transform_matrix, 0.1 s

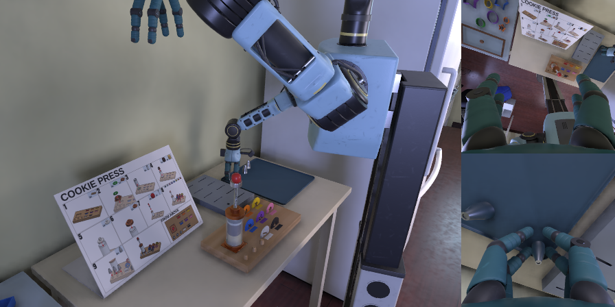R 454 -406 23, 0 0 -100, -18 98 0, 13, tips 19 -14 131, 19 15 131, -19 18 131, -19 -18 132. L 449 193 665, 0 0 -100, 0 -100 0, 112, tips 19 66 131, 19 -66 131, -19 -66 131, -19 66 131. Base. Camera 70 902 745, 26 -87 -41, -95 -30 2
right matrix: -0.984 -0.180 0.001 0.454 -0.180 0.984 0.001 -0.406 -0.001 0.001 -1.000 0.023; gripper: 0.013; thumb: 0.019 -0.014 0.131; index: 0.019 0.015 0.131; middle: -0.019 0.018 0.131; ring: -0.019 -0.018 0.132
left matrix: 1.000 0.001 -0.002 0.449 0.001 -1.000 0.000 0.193 -0.002 0.000 -1.000 0.665; gripper: 0.112; thumb: 0.019 0.066 0.131; index: 0.019 -0.066 0.131; middle: -0.019 -0.066 0.131; ring: -0.019 0.066 0.131
base: 0.000 0.000 0.000

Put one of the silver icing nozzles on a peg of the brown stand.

right matrix: -0.984 -0.180 0.000 0.454 -0.180 0.984 0.002 -0.406 -0.001 0.001 -1.000 0.023; gripper: 0.000; thumb: 0.019 -0.008 0.128; index: 0.019 0.004 0.126; middle: -0.019 0.006 0.126; ring: -0.019 -0.004 0.126
